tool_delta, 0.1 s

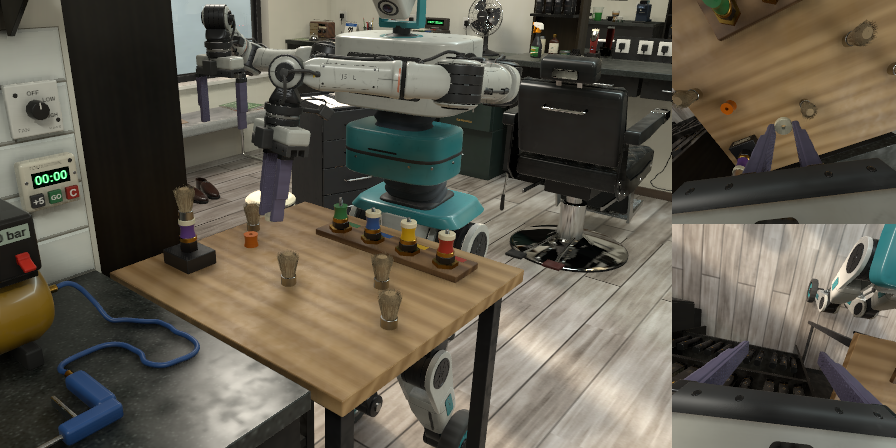R -295 362 1635, 0 100 0, 80 0 -61, 128. L -120 418 1106, -14 98 -11, 57 -1 -82, 32. Base. Camera 542, 0 37 93, 100 0 0

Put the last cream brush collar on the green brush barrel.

R500500500500500500500 L544482493501502500469
